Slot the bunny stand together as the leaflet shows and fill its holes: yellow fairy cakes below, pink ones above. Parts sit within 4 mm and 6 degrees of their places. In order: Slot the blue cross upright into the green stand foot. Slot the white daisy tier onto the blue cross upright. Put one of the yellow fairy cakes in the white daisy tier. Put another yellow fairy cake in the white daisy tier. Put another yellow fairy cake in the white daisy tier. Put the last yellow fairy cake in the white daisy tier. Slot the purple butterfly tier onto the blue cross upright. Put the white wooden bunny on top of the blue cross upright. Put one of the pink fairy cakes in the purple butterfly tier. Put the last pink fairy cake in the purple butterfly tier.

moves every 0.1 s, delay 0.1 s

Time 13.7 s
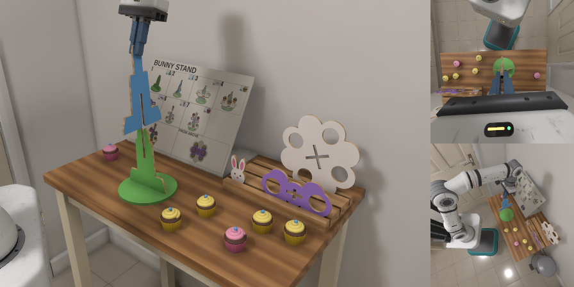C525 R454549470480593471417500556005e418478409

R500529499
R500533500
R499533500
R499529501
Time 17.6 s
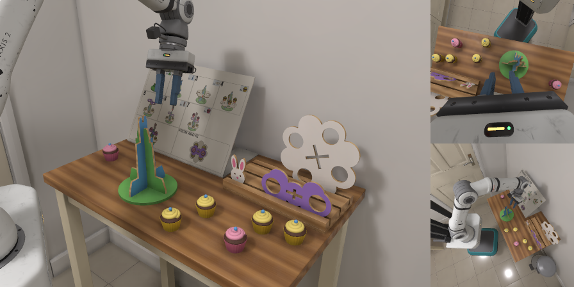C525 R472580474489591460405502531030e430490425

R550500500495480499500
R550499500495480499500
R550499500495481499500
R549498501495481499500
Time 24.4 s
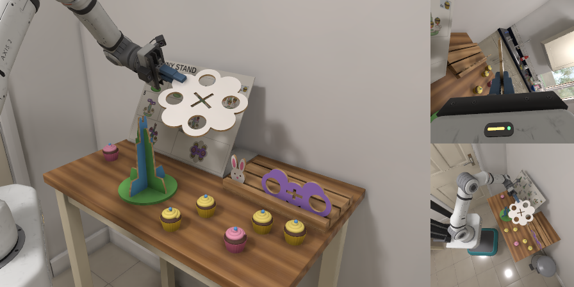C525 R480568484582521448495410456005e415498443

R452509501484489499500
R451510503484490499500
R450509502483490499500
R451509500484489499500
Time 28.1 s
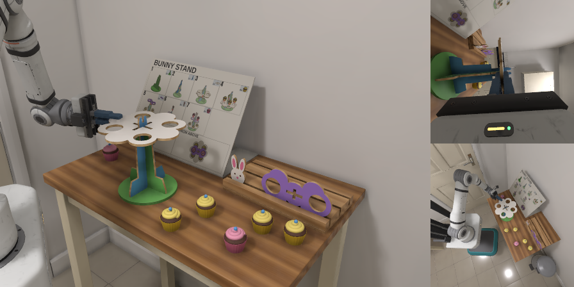C525 R439594484596500472500400501005e388512456

R501503501
R500504500
R499503499
hold
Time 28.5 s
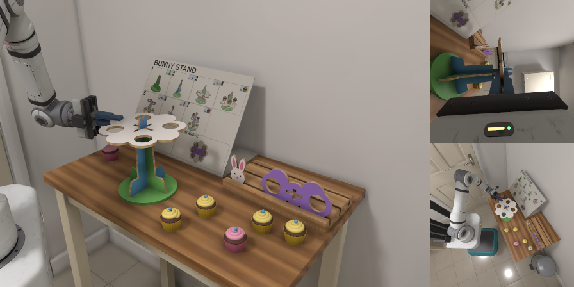C525 R439595485596500471500400501005e388513457

hold
hold
R500505500
R500511500500499499500
R500515501500499500500
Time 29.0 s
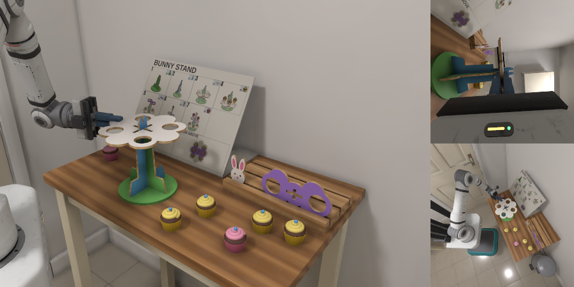C525 R439596484596500472500400501005e388514458

R500516500
R500517499500500501500
R500518499501500501500
R501522500501500502500
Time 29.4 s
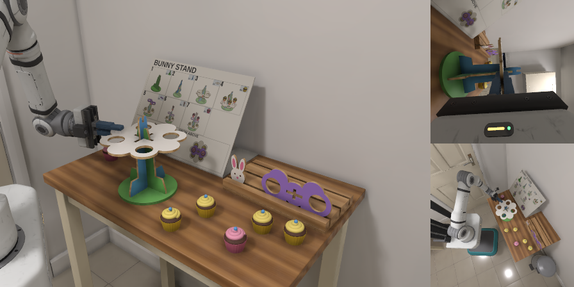C525 R439603484596500472501400501005e387518460

R501526500501500503500
R500529500
R499529501500500502500
R498526501
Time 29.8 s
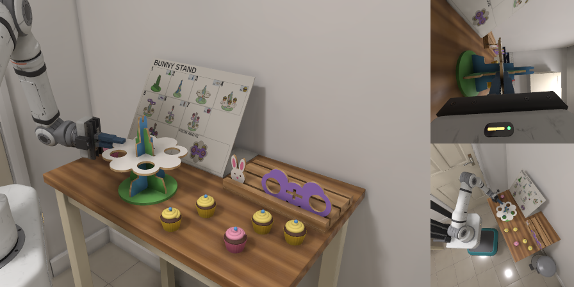C525 R439613484596504472504400499005e387525464

R499521501500500501500
R500514500
R500509500
R500506500
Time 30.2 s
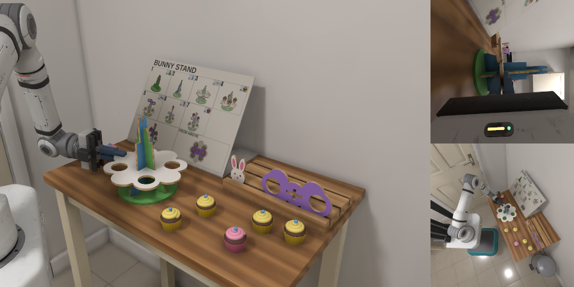C525 R439622485596506472506400499005e386532467

R501504500
hold
hold
hold
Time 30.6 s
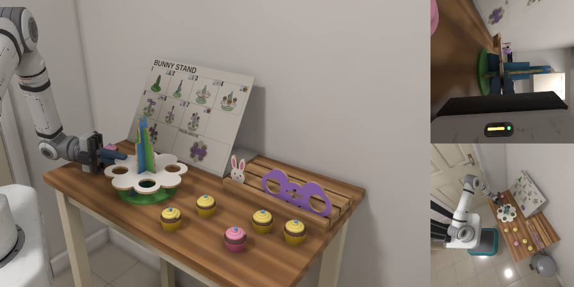C525 R439624485596506472506400499005e386534468

R500500500500500500535
hold
hold
hold
hold
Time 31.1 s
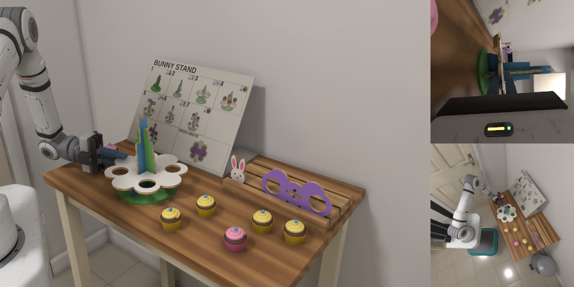C525 R439624485596506472506400499016e386534468

hold
hold
hold
R498500500
R487499503
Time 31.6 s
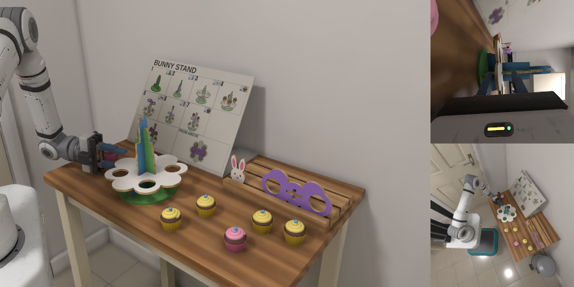C525 R439624485596506472506400499040e386534468

R476499507
R472499509
R475499508
R485499504
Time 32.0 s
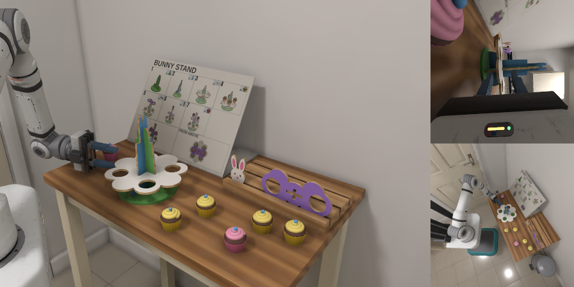C525 R431624487596506472506400499040e381535468

hold
hold
hold
R498493493503503502532
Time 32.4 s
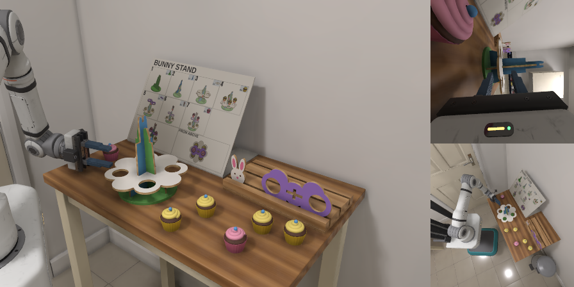C525 R427624488596506472506400499040e378535467

R497486485506506504500
R496479477509510506500
R496477473511512508500
R495475471512513508500
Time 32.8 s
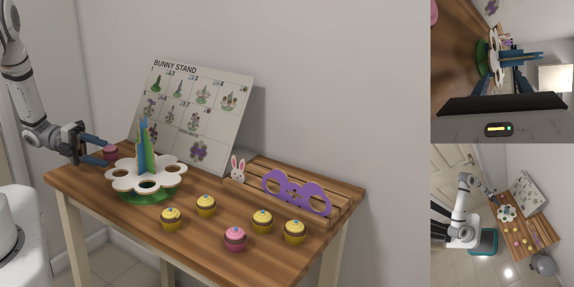C525 R426618481592515464511401489061e379527464

R496475471512513508500
R498478472512514509500
R502480474512514509500
R505482474512514508500
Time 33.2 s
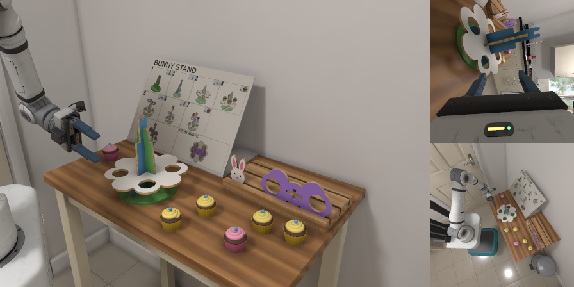C525 R425608470581533452520407469072e384510454

R507483474512513508500
R508486475511513509500
R510489475511513509500
R514492476512514508500
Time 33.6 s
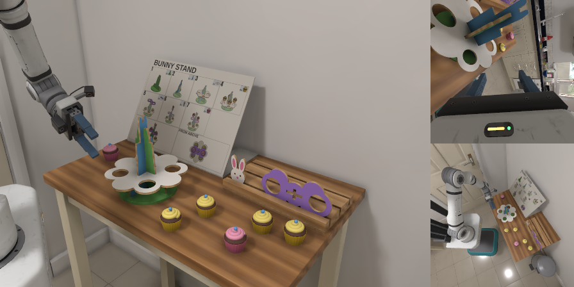C525 R428602459566551445523416451072e392495442

R518494477512514508500
R522496478512513508500
R525498479512513508500
R527500480512513508500
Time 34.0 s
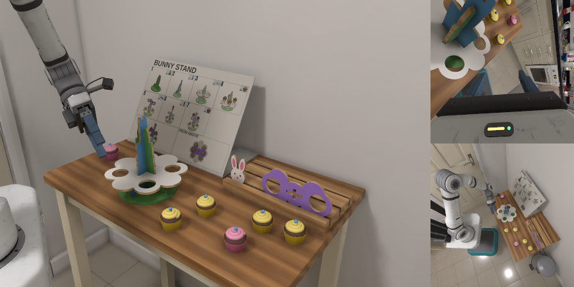C525 R436600450549567444521429433072e401486429

R528501481512513509500
R530501480511512509500
R532500480511512508500
R532501481512513508500
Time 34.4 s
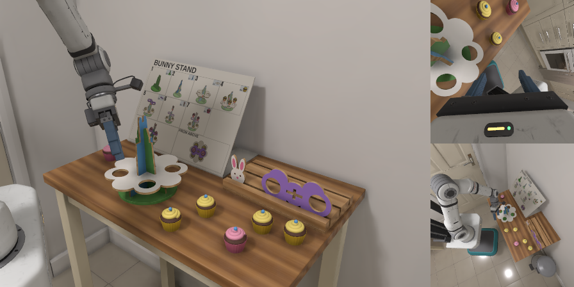C525 R448601442529581449516444419072e411480417

R531502483512513508500
R529503486512513508500
R528505490512513508500
R528506494512513508500
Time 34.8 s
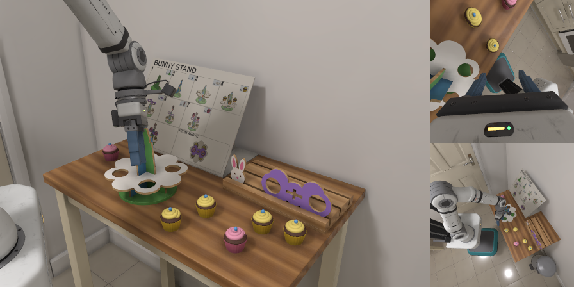C525 R461602435510591461505460408072e419478408

R529507496511512508500
R530509499511512508500
R530511501512513508500
R531512505512513508500
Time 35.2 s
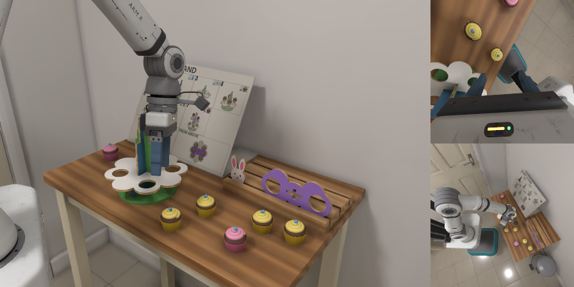C525 R473605434493597476492475403072e429480405

R531511508512513508500
R530512512512513508500
R529514515512513508500
R528516516512512507500
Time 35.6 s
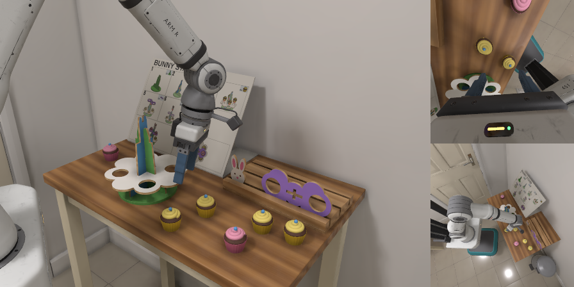C525 R485610438478597495475490404072e442485405

R526519515511512507500
R519522510508509505500
R511523506505505503500
R504515503
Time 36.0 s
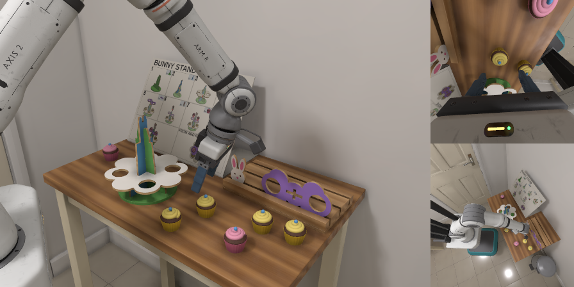C525 R495619443470595512462499407072e455494406

hold
hold
hold
R499508500
